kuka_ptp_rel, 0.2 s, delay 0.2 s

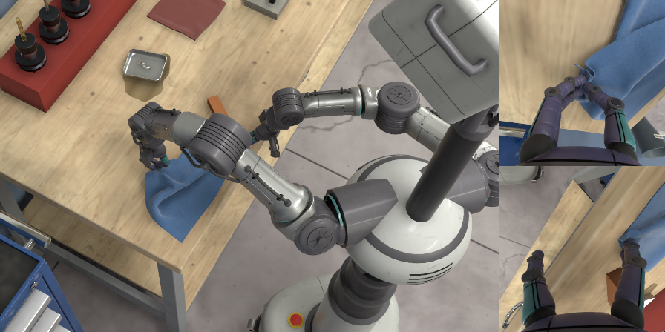R joints 81 -20 91 60 -98 -67 -10, 305 198 894, 5 36 -93, -1 93 36, 83, tips 0 -50 96, 8 49 97, -8 49 97. L joints 147 33 -25 89 -14 -48 24, 297 421 941, -1 0 -100, -59 -81 0, 0, tips 0 5 96, 8 -1 97, -8 -2 96. Torso joints 313. Camera -440 510 2334, 43 -18 -88, -29 -96 5

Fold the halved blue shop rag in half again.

R: PTP_REL {A1 -0.02, A2 -0.04, A3 0.01, A4 -0.14, A5 0.03, A6 0.00, A7 -0.10}
L: PTP_REL {A1 5.99, A2 -1.23, A3 -1.61, A4 5.56, A5 -2.78, A6 0.45, A7 -4.63}
